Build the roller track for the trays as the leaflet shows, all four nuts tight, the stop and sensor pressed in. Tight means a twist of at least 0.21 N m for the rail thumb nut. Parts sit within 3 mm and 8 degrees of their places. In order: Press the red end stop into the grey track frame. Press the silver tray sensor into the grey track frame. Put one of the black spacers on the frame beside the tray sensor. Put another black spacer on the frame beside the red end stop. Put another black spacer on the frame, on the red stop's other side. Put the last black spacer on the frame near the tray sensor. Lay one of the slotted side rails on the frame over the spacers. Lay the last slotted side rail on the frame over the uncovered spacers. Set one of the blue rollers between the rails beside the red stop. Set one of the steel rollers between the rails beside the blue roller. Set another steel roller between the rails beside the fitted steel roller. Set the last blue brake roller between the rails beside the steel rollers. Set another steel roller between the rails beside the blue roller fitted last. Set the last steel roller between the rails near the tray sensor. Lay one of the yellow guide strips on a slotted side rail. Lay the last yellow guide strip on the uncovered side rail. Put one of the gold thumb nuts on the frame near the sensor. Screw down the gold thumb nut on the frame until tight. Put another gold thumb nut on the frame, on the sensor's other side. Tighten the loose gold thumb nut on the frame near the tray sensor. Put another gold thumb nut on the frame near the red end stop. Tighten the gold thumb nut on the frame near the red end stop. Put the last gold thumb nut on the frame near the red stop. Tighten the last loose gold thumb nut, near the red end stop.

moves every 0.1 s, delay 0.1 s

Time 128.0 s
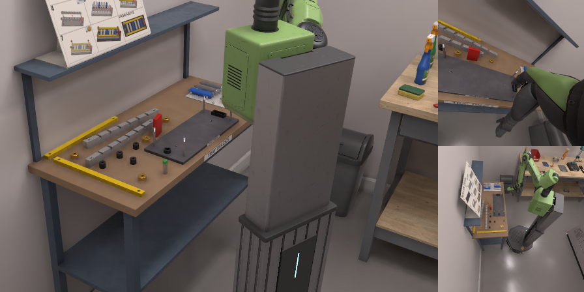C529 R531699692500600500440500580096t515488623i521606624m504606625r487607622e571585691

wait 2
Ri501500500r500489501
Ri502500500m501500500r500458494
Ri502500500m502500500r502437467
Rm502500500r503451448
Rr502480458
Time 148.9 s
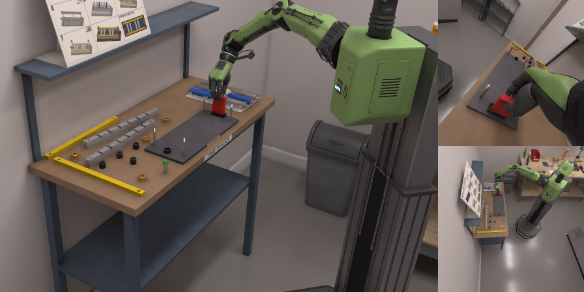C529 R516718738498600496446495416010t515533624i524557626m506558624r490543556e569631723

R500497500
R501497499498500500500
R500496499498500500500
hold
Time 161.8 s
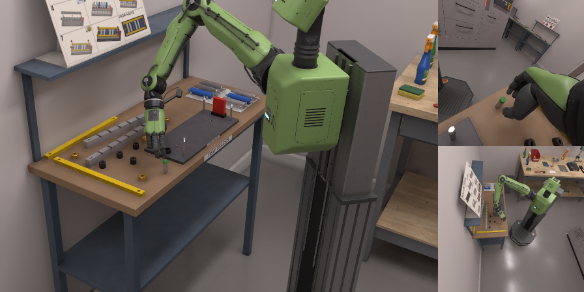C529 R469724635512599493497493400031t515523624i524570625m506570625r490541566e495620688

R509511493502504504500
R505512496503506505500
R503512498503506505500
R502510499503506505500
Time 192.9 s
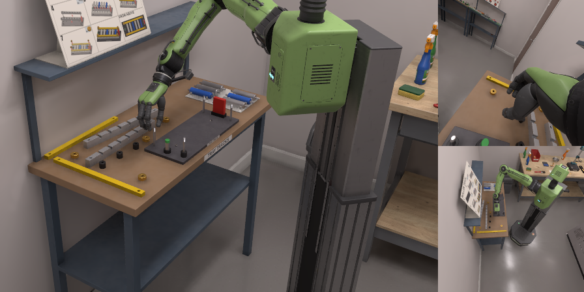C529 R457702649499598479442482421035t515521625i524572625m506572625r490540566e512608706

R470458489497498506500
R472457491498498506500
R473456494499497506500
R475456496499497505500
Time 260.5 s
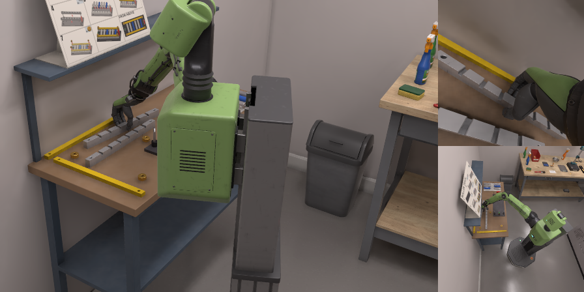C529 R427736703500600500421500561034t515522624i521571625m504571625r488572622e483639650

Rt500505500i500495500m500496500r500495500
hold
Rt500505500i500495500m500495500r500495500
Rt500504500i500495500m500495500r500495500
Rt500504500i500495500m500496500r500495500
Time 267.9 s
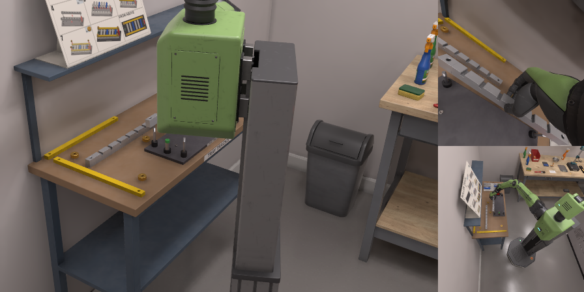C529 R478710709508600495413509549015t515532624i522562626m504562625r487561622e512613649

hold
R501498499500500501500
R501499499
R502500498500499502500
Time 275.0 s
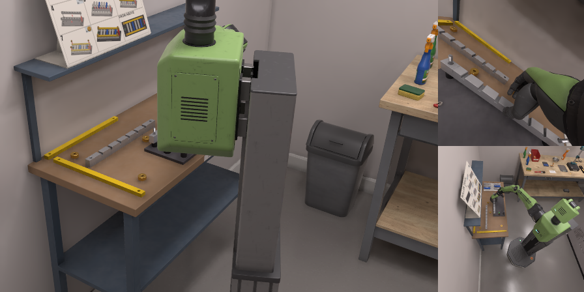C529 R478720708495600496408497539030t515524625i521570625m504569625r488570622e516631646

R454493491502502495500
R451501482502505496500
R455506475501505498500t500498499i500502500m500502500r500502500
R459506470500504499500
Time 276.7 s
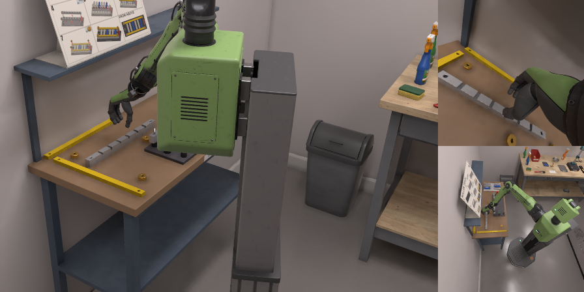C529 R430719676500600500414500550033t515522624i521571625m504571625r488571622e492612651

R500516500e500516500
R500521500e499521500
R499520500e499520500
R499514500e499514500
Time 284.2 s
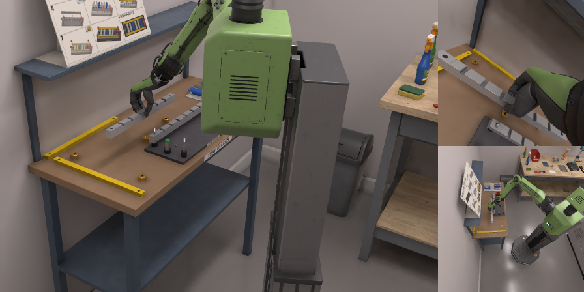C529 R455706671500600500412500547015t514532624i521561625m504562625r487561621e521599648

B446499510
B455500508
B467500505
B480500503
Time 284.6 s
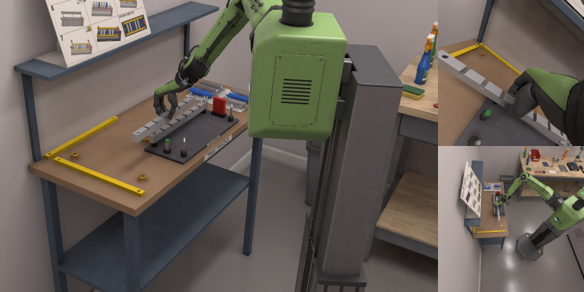C529 R473706668499600500410500545015t514531624i521561625m504562625r487561621e538599646

hold
hold
hold
hold
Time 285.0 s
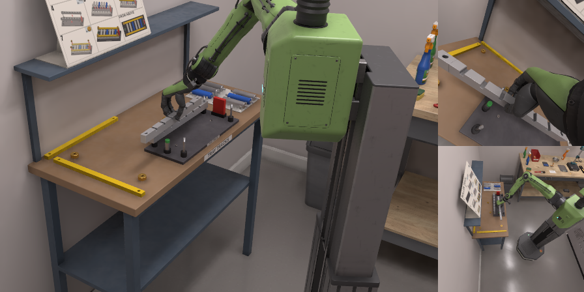C529 R475706667500600500410500544015t514531624i521561625m504562625r487561621e539599646

hold
R510500510500501499500t500519494i500491497r501497499
R518504523499502498500
R525507533498502497500
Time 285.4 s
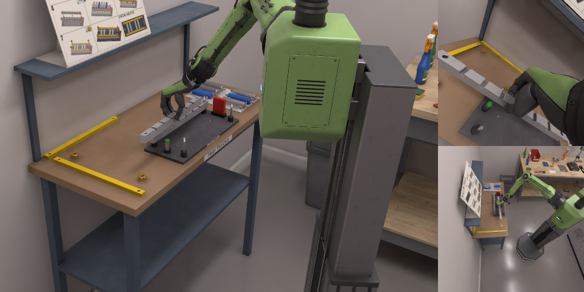C529 R478706670501600500411501545015t514532624i521561625m504562625r488561621e541600646

R530506538497502496500
R534502539496502496500
R536498537495502497500
R533495531496501496500
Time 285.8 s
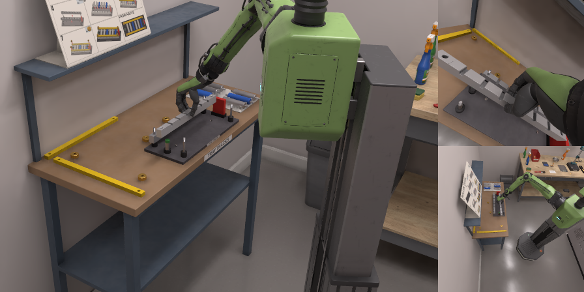C529 R492709685506600494412508547015t514532624i521561625m504562625r488561621e546603647

R529495523496501495500
R521498513499501495500
R514503506502501497500
R507504502503500499500
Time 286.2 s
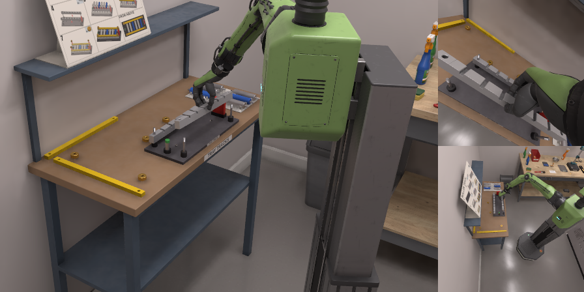C529 R504708693511599489414515548015t514532624i521562625m504562625r488561621e548604647

R503503500503500501500
hold
hold
Rt501518494
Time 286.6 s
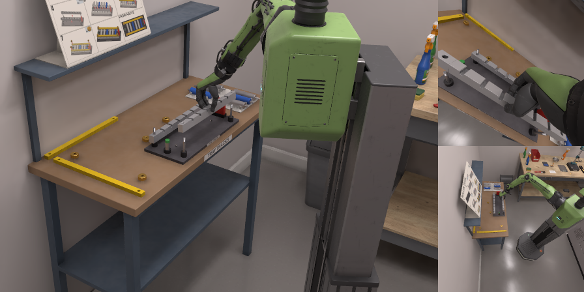C529 R505709693511599492414513549015t514532624i521562625m504562625r488561621e549605647

hold
R500499499
hold
hold
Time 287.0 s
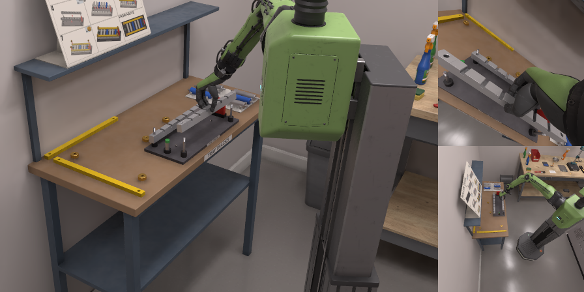C529 R505710693511599493414513549015t515532624i521562625m504562625r488561621e549605647

hold
R500499500
R501500499
R501501498501499501500
R502503498502499502500
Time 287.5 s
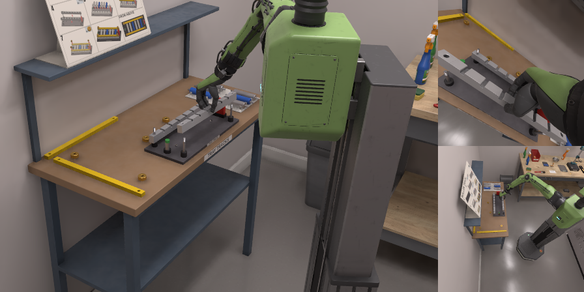C529 R505710693510599493413512548015t515532624i521562625m504562625r488561621e550605647

R502504498502499503500
R502504498502499503500
R502503498502499502500
R501502498501499502500
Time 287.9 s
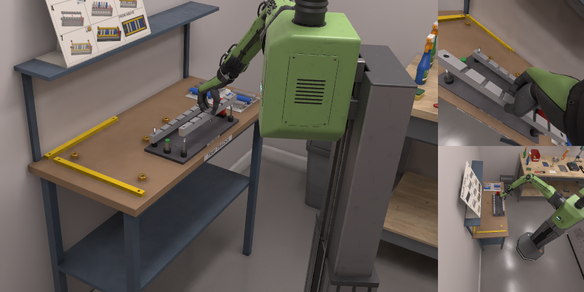C529 R506712692507600497412508547015t515532624i521562625m504562625r488561621e555608646

R500501499
hold
hold
hold
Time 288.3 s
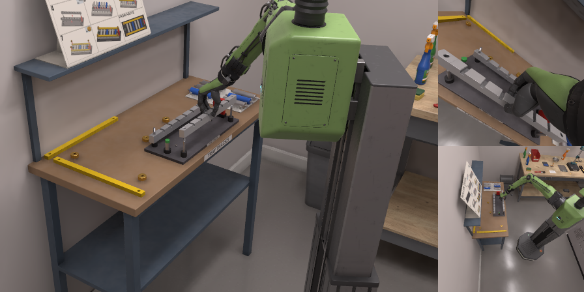C529 R506713692506600497412507547015t515532624i521562625m504562625r488561621e556609646

hold
R500499499501500501500
R500500499502500501500
R500502499502500502500
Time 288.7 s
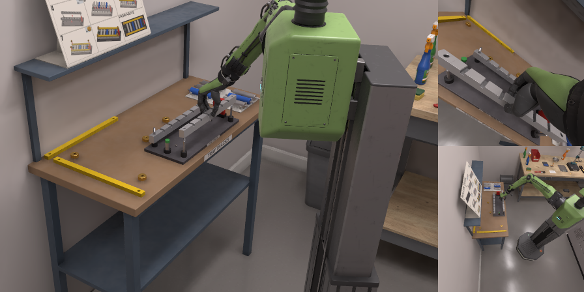C529 R506713692505600498412505547015t515532624i521562625m504562625r488561621e557610646

R500503499502500502500
R500503500502500503500
R501504500502500503500
R500502500501500503500
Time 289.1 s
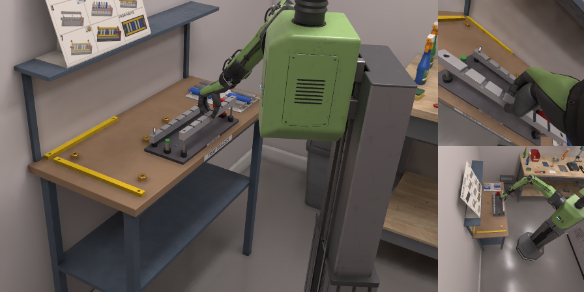C529 R506715692501600501412500547015t515532624i521562625m504562625r488561621e560613645

hold
R499498500500500500500
hold
R500499499
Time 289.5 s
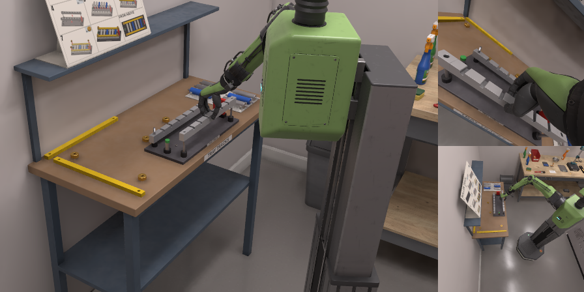C529 R506716692500600501412500547015t515532624i521562625m504562625r488561621e561614644

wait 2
R500499500
hold
R500499499500501501500
hold
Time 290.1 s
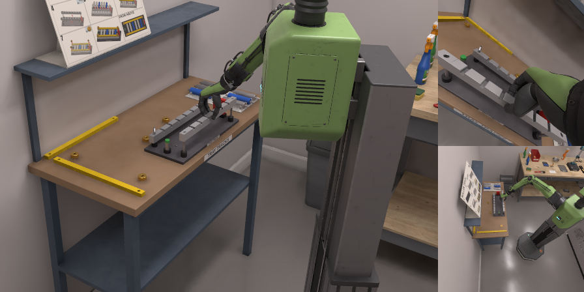C529 R506716692500600501412499547015t515532624i521562625m504562625r488561621e561615644

R500499500
hold
R500499500500499501500
hold
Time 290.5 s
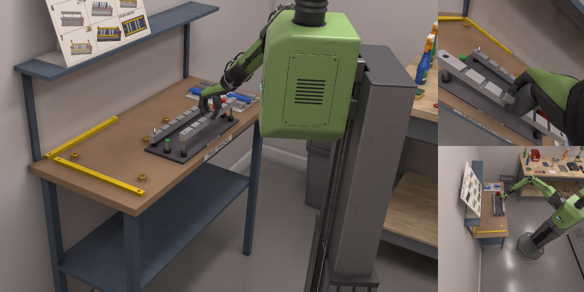C529 R507716692499600501412499548015t515532624i521562625m504562625r488561621e562615644

hold
hold
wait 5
R500501499e499502501
R500508499e499509501
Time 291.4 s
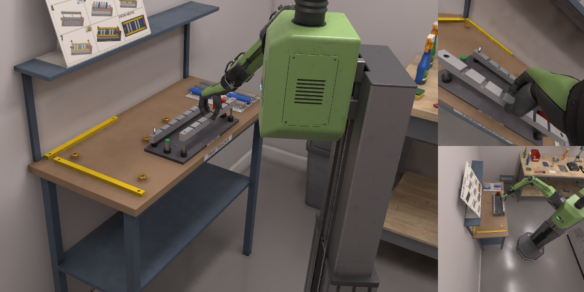C529 R507717692499600501412498547015t515532624i521562625m504562625r488561621e562616644

R500516500e500517500
R499521500e501523500
R499522500e500523500
R500517500e498519501
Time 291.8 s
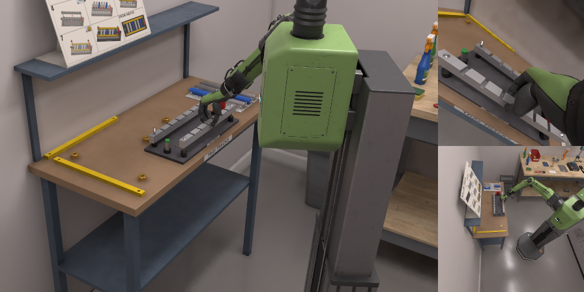C529 R507725692498600501412498547015t515532624i521562625m504562625r488561621e562625644

R500508500e498510501
Re499504500
hold
hold
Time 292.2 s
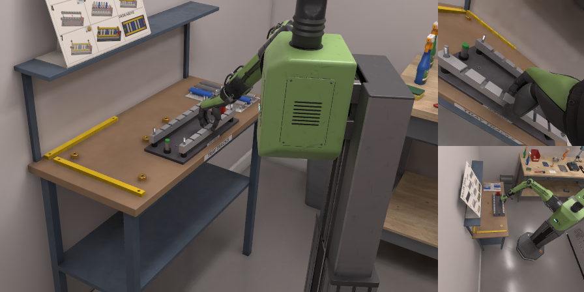C529 R507728692499600501412498547015t515532624i521562625m504562625r488561621e562627644

hold
R500500500t500516495i499492498
Rt500507498i500496499m500497499r500499499
Rt500499500i500501500m500501500r500501500
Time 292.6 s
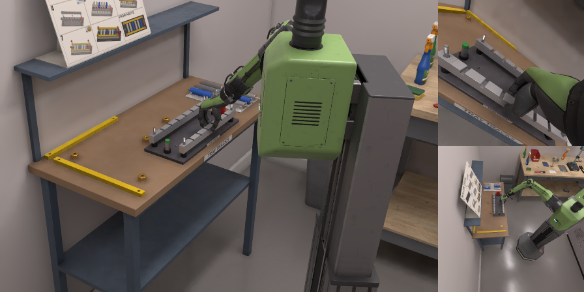C529 R507728692499600501412498547015t515531624i521562625m504562625r488561621e562627644

Rt500498500i500502500m500502500r500502500
Rt500497500i500503500m500503500r500503500
Rt500497500i500504500m500504500r500504500
Rt500495500i500504500m500505500r500506500
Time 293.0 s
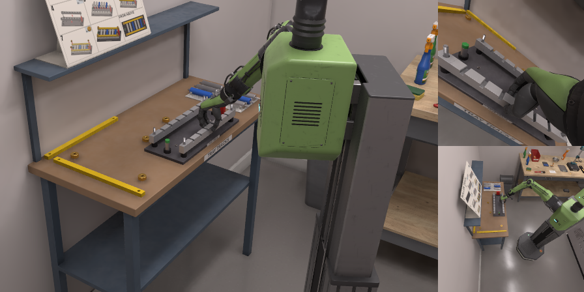C529 R507728692499600501412498547022t515528624i521565625m504565625r488564621e562627644

Ri500504500m500504500
Rt500498500r499504501
hold
hold
R499494500497498499500
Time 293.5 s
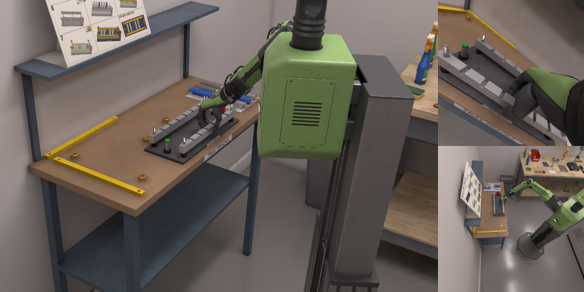C529 R507728692499600501412498547029t515524624i521569625m504569625r487570622e562627644

R499487500494495497500
R493482498494490497500
R484480494496485498500
R473481487499483501500
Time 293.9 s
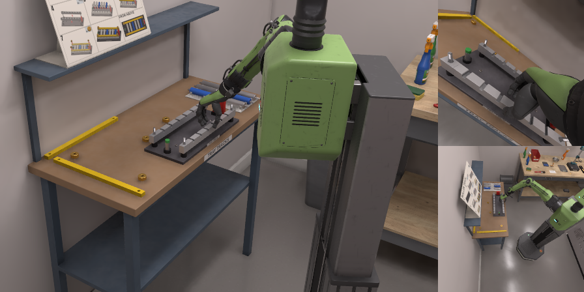C529 R505722691501600494407503537029t515524624i521569625m504569625r487570622e556622646

R465484479501483503500t500499500i500501500m500502500r500501500
R461486473502483504500
R461485470502483505500r500501500
R461483468501484506500t500499500
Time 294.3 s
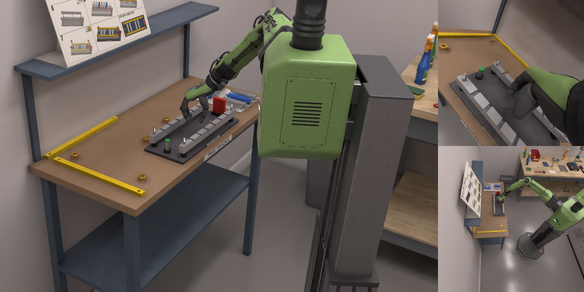C529 R489716683499600496401499513031t515524624i521570625m504571625r487571622e550618646

R463482468501485506500
R466480468501485506500
R469479469501485506500
R474480472500487505500
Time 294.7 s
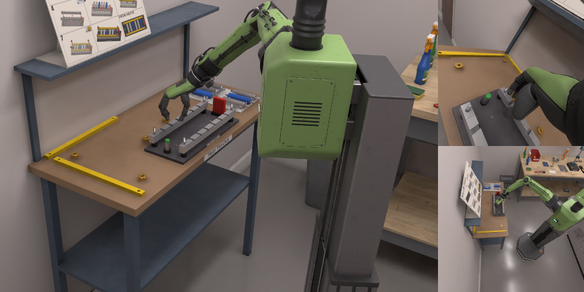C529 R473708670491600497401491489032t515523624i521570625m504571625r487571622e545613647

R481484477500490504500
R489490486500494503500
hold
hold
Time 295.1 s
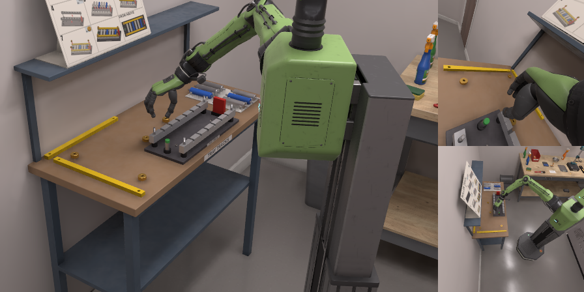C529 R465702663487599497404486477032t515523624i521570625m504571625r487571622e542611647

hold
hold
B500500503
B500500509
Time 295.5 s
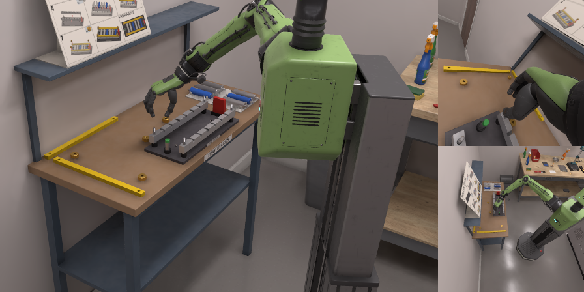C529 R465702663486599496404486477032t515523624i521570625m504571625r487571622e542611647

B500500518
B500500528
R499499498 B500500536
B500500544
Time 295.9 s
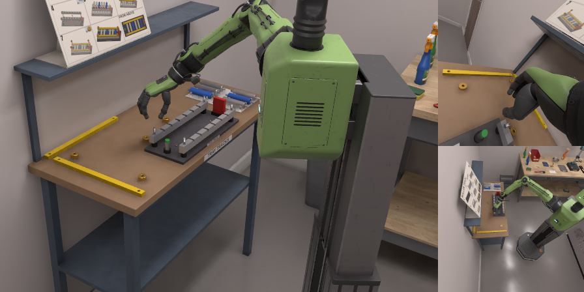C529 R456702656486599495405486471032t515523624i521570625m504571625r487571622e533611644

B500500551
R500500499 B500500558
R499500499 B500500563
B500500568
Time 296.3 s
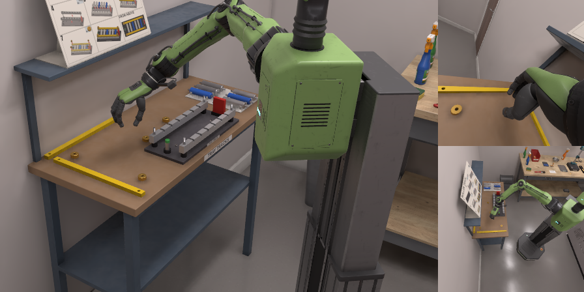C529 R436702637487599493411486457032t515523624i521570625m504571625r487571622e512611637

R499500499500499500500 B500500574
B500500578
R500499499 B500500580
B500500582
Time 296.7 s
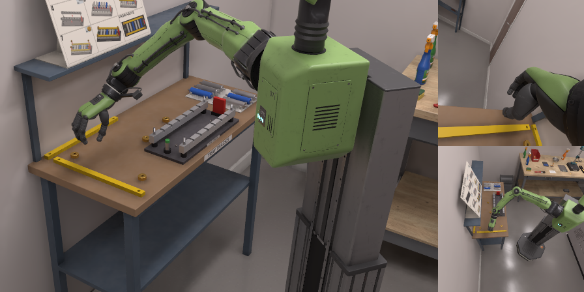C529 R413702605489599491423486437032t515523624i521570625m504571625r487571622e487611622

B500500583
B500500584
B500500583
B500500581
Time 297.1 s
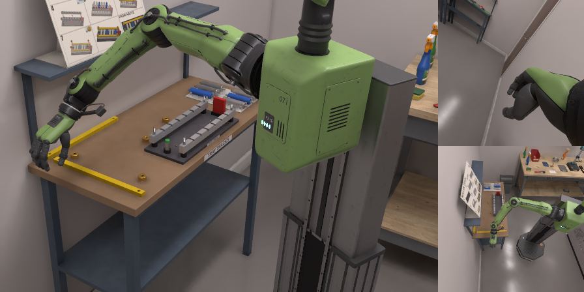C529 R396702564492599488441486420032t515523624i521570625m504571625r487571622e464611599

B500500579
B500500576
B500500571
B500500565
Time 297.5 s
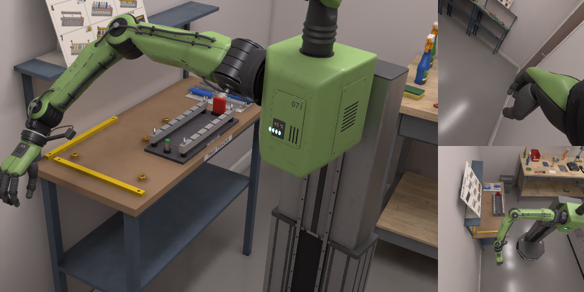C529 R390702524495599487461486409032t515523624i521570625m504571625r487571622e448611574

B500500559
R500500501 B500500553
B500500545
B500500538
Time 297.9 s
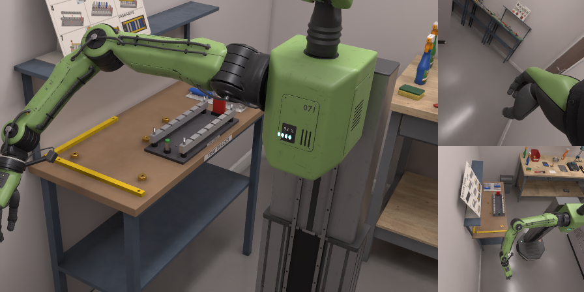C529 R392702494497599486477486404032t515523624i521570625m504571625r487571622e441611555

B500500530
R500500501 B500500521
B500500512
R499500502 B499500505
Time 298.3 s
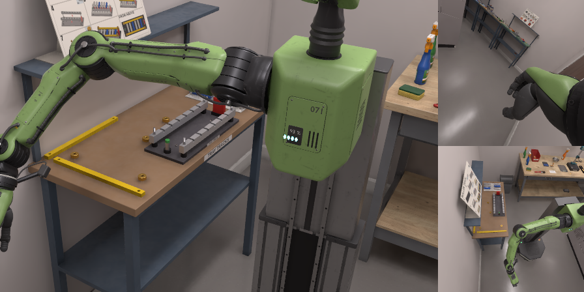C529 R395702480498599486485486402032t515523624i521570625m504571625r487571622e439611546

R500500501 B496500501
B491500499
B484500499
B478500500
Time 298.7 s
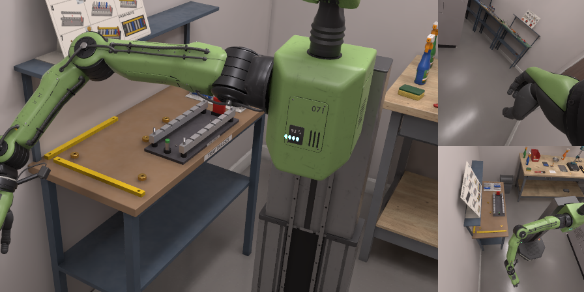C529 R395702482498599486486486402032t515523624i521570625m504571625r487571622e440611549

B472500500
B467500501
B461500501
B456500501
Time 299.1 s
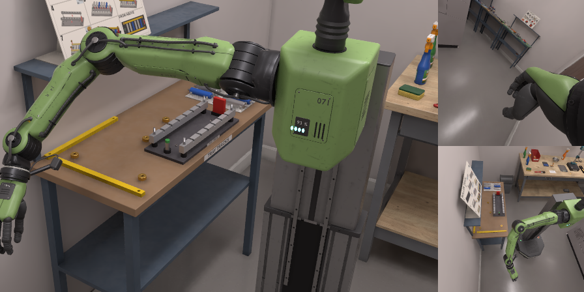C529 R401702494498599486486486402032t515523624i521570625m504571625r487571622e446611562

B452500501
B447500501
B443500501
B439500501
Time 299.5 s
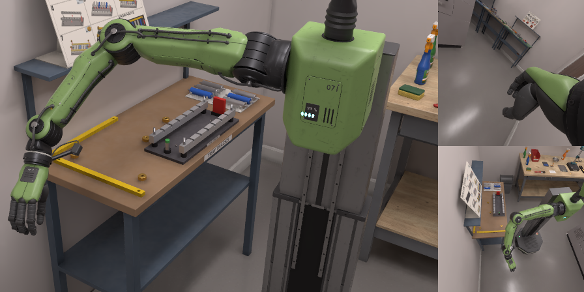C529 R409702513498599486486486402032t515523624i521570625m504571625r487571622e454611582

B436500501
B432500501
B430500501
B428500501
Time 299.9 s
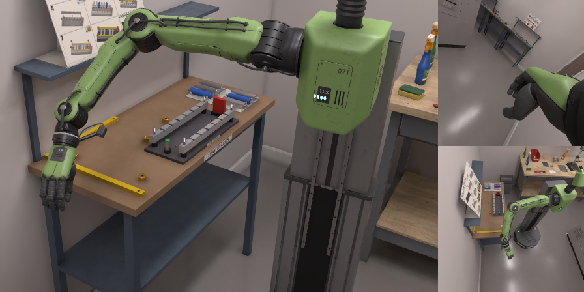C529 R420702538498599486486486402032t515523624i521570625m504571625r487571622e466611608

B427500501
B426500501
R500500500 B425500501
B425500501
